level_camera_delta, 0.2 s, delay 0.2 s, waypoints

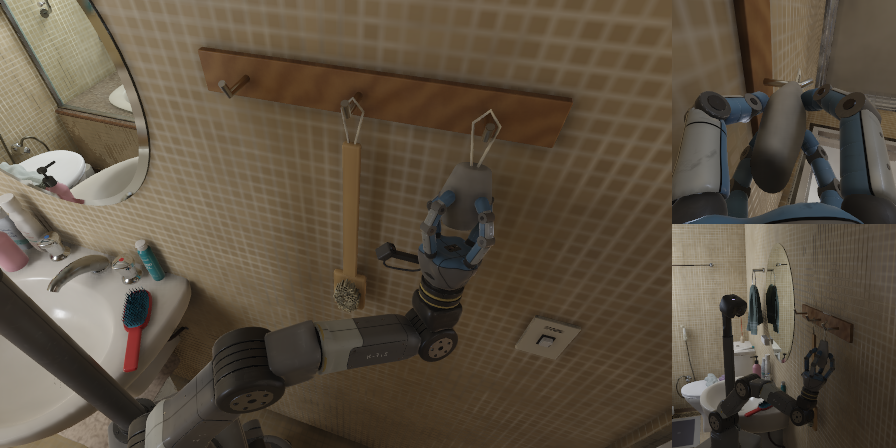R 155 336 363, 9 -95 29, 44 -22 -87, 37, tips 0 -24 122, 26 0 123, 0 26 123, -25 0 123. Camera 1781, -1 72 69, 100 2 0

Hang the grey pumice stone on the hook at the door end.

R504517511500500501486t500512495i480501491m502480491r519501492
